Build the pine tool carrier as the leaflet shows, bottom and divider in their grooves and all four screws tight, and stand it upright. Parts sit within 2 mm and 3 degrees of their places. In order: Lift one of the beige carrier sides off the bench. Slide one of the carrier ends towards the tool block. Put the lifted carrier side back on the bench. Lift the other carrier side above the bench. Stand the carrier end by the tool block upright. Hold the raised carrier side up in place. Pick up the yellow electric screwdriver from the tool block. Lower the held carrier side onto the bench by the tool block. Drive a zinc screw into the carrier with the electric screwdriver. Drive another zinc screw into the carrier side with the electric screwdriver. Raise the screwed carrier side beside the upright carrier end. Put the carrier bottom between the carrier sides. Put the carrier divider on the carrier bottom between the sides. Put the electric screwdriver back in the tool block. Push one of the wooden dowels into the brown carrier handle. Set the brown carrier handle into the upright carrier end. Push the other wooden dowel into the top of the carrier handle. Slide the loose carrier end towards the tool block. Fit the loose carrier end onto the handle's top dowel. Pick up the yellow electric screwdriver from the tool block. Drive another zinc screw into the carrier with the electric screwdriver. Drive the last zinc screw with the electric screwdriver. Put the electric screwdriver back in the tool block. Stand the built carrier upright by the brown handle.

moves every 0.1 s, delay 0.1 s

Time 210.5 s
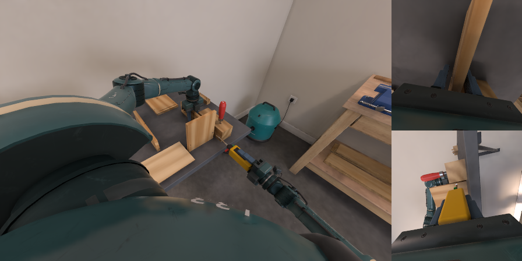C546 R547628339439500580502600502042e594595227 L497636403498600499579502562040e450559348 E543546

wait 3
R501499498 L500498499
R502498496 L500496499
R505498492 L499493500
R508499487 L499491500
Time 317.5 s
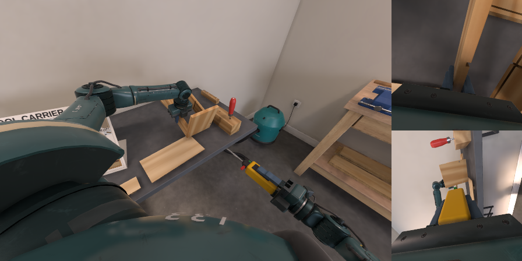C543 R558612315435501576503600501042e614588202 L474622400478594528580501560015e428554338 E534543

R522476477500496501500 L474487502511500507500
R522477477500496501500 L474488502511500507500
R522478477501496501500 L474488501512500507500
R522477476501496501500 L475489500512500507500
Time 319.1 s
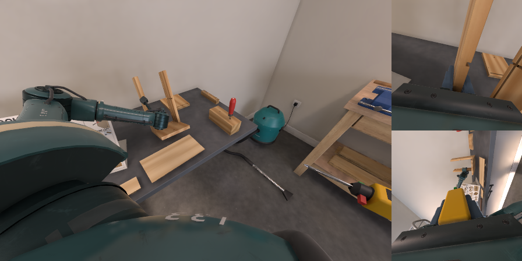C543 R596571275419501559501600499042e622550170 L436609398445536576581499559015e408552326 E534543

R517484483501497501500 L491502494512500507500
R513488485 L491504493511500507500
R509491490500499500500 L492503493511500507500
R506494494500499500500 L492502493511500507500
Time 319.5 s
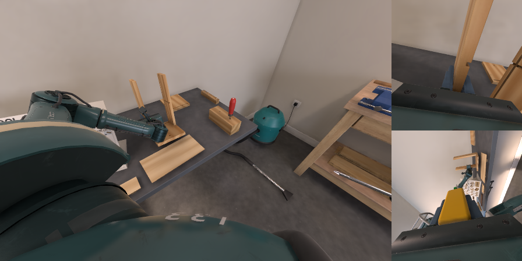C543 R602566268417500556500600500042e621547167 L432610396442515580581498558015e410555326 E534543

R503497498 L494502495509500505500
L495502496507500504500
L497501497505500502500
R499499499 L498501498504500502500
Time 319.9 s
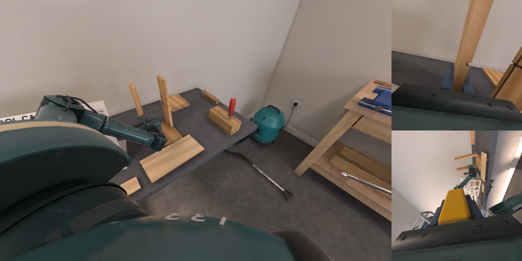C543 R603565268417500556500600500042e621547168 L430611394442502582582498558015e412559327 E534543

L499499499
hold
hold
hold
hold
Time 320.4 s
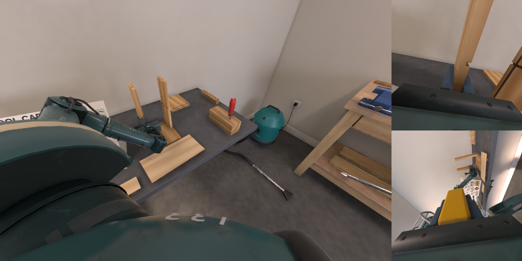C543 R603565268417500556500600500042e621547167 L430611394442500582582498558015e412559327 E534543

hold
R500499499
R499498498
hold
R500499499
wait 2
L499499500
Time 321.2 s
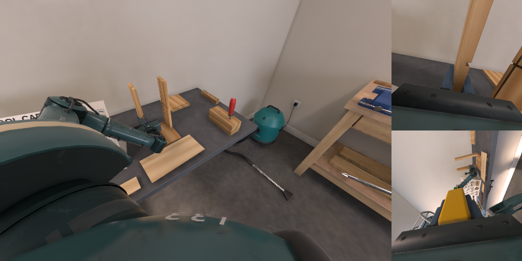C543 R602565267417500556500600500042e621547167 L430611394442500582581498558015e412559327 E534543

L498500501501500498500
L497501502
L497501503501500498500
hold
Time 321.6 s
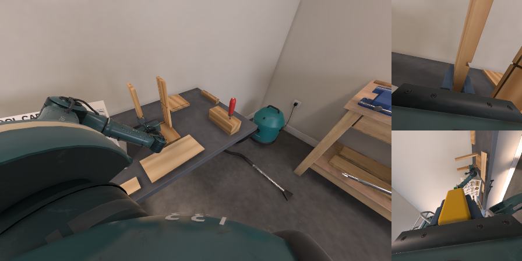C543 R602565267417500556500600500042e621547167 L429611394442500581581497558015e412559327 E534543

L500500500501500498500
L500501500
hold
hold
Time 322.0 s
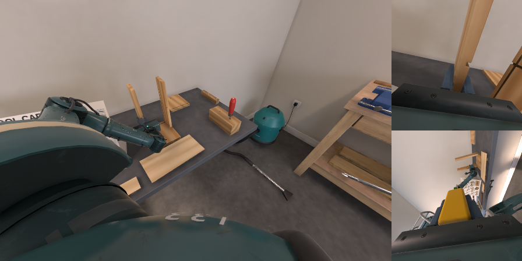C543 R602565267417500556500600500042e621547167 L428612395442500581581496558015e412559327 E534543

hold
L500499499
L500500499500499499535
hold
L500501499500500499500
L500501500
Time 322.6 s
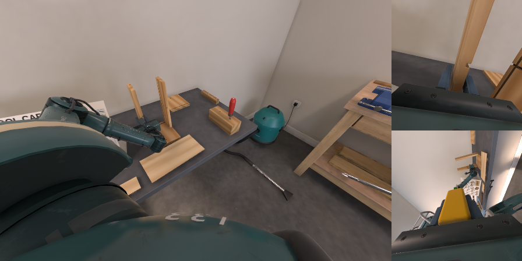C543 R602565268417500556500600500042e621547167 L428612395441500581581496559034e412560328 E534543

hold
hold
hold
hold
L502500497500501500500
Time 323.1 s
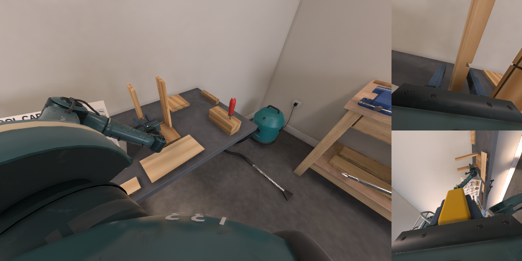C543 R602565268417500556500600500042e621547167 L428612395442501581581495558050e412560327 E534543

L504499494
L506499491500502500500
L508499488500504500500
L511499483500505501500
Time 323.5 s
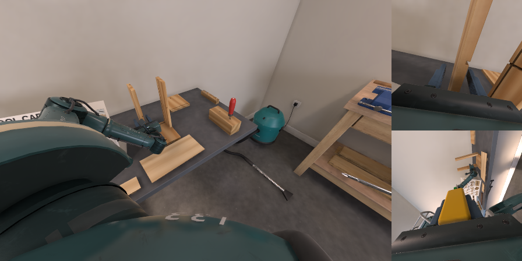C543 R602565268417500556500600500042e621547167 L431612392444501583583495556050e411559327 E534543

L514499480500506501500
L516500480500506499500e500499500
L516500481500506497500
L518499485500507494500
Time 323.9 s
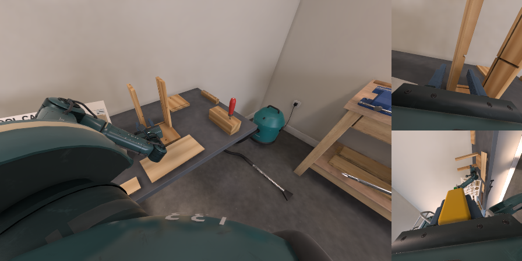C543 R602565268417500556500600500042e621547167 L437612384451501587587495549050e411559326 E534543

L518500488500507491500
L517500492500507488500
L516499495501507486500
L516498496501507484500
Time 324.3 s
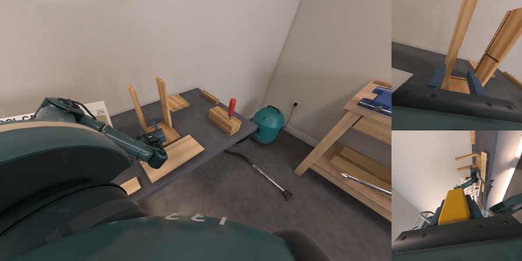C543 R602565268417500556500600500042e621547167 L444612379461507592590482539050e409559325 E534543

L517498497500507484500
L518498497500507484500
L518498497500507484500
L517498496500507484500
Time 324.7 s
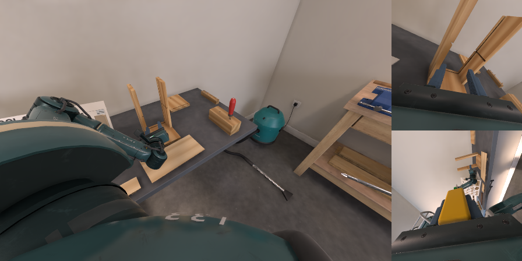C543 R602565268417500556500600500042e621547167 L452611378474515595587460530050e407557324 E534543

L517498496500507485500
L518498497500507485500
L518497498500507484474
L518497497500507484500
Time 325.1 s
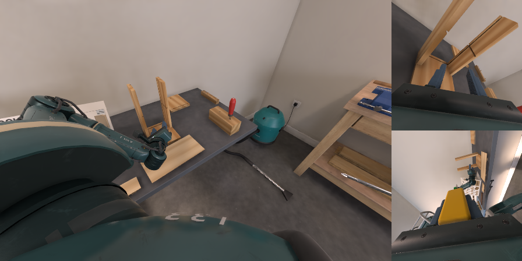C543 R602565268417500556500600500042e621547167 L460610376488519597578441522050e406556323 E534543

L517498496500507484500
L517498495501507484500
L517497495501507484500
L517497496500507485500
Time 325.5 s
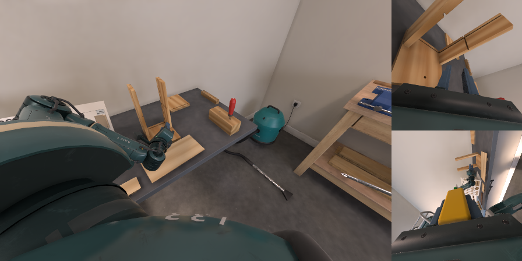C543 R602565268417500556500600500042e621547167 L467609375502520598563424514024e405556322 E534543

L517497496500507485500
L518496495500507484500
L518496495500507484500
L518496496500507484500
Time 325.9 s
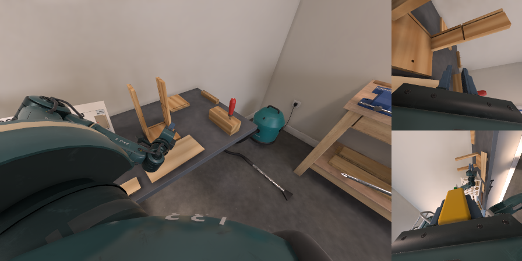C543 R602565268417500556500600500042e621547167 L475608373517517597545411508024e405556322 E534543

L517496496500507484500
L517496496500507484500e504501504
L517496496500507485500
L518495496501507485500
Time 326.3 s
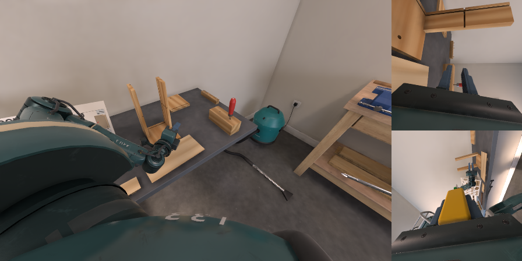C543 R602565268417500556500600500042e621547167 L483606371530512595523403505024e406556323 E534543

L516496496501506485500
L513497497500505487500
L510497497500505490500
L507498497500504493500
